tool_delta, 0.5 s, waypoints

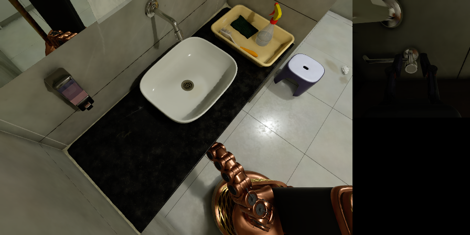R -99 1098 541, -71 0 70, 0 100 0, 39. Camera 1657, 0 93 37, 100 0 0

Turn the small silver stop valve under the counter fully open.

R501499521500500500480
